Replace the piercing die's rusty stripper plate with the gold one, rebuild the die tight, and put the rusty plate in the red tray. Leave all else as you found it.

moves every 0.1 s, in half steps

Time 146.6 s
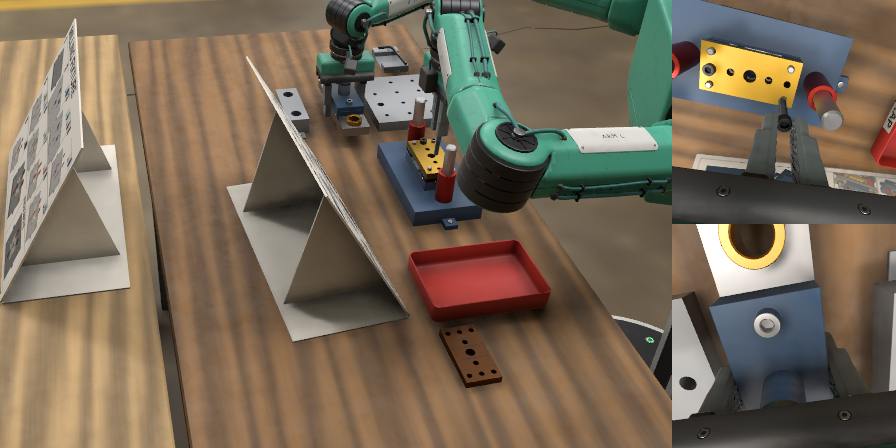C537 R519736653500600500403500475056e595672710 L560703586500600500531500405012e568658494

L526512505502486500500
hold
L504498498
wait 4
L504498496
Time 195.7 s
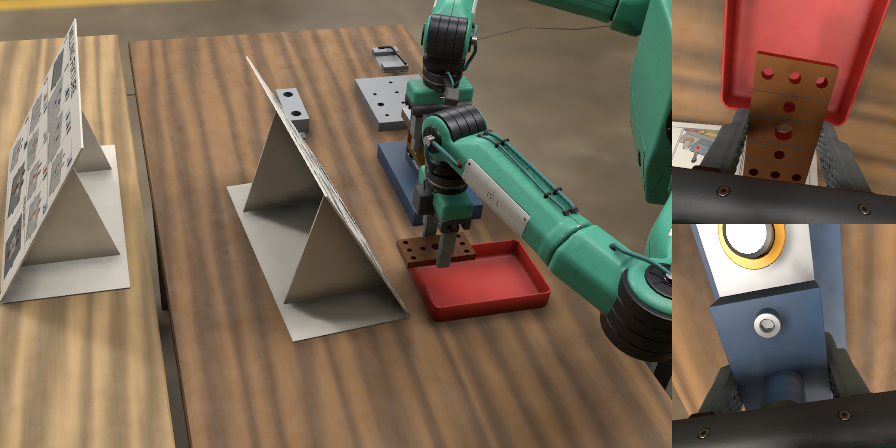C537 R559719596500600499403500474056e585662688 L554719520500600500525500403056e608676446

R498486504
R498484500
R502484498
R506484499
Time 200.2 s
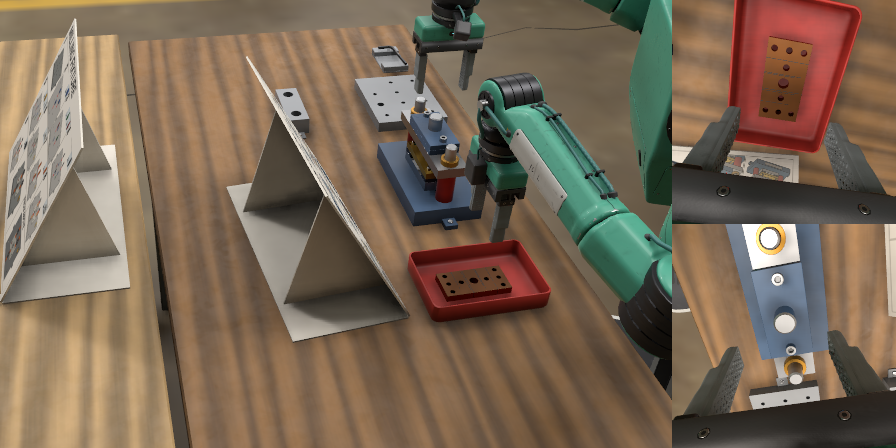C537 R560689596500600500403500474072e587646685 L572707525500600500525500403072e613672444

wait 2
R502500502 L500498502
R500500504
hold
L502498502
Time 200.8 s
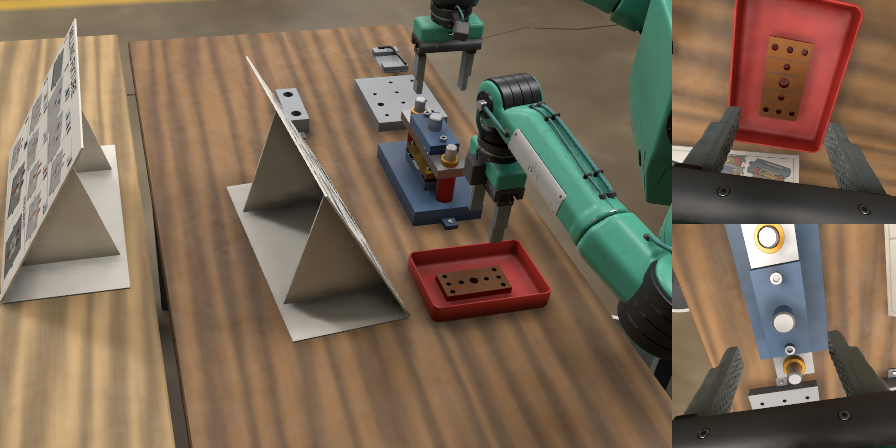C537 R559689597500600500403500474072e587646686 L572707525500600500525500403072e612672444

hold
hold
hold
hold
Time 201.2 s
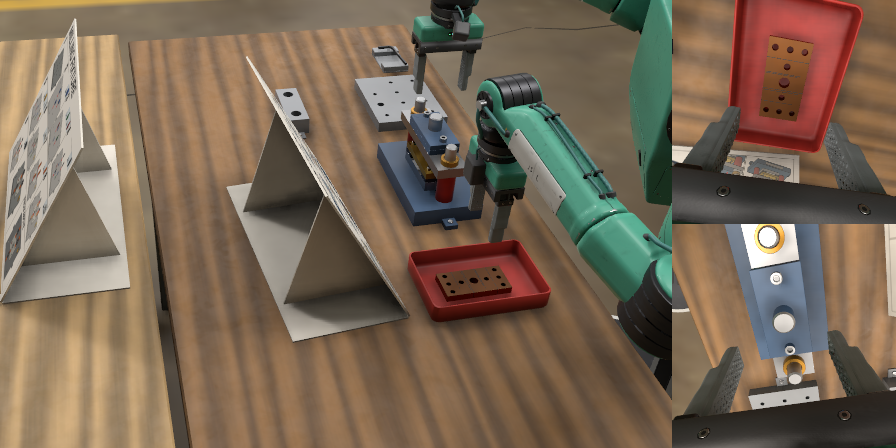C537 R559689597500600500403500474072e587646686 L572707525500600500525500403072e612672444

hold
hold
hold
hold
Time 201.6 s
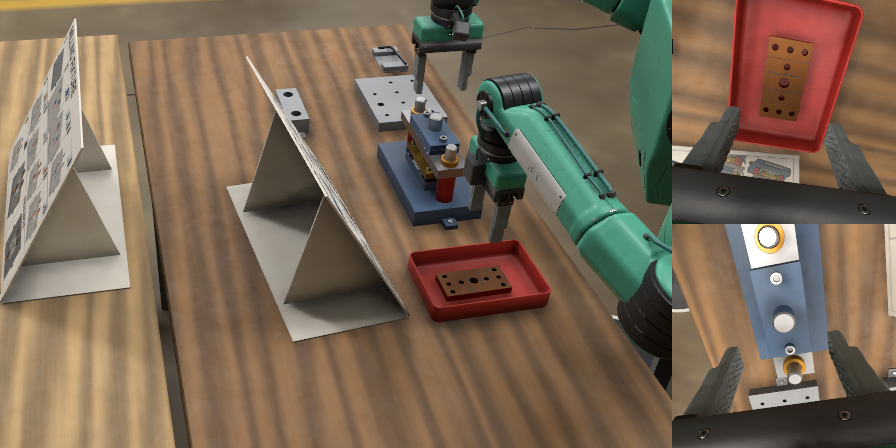C537 R559689597500600500403500474072e587646686 L572707525500600500525500403072e612672444

done
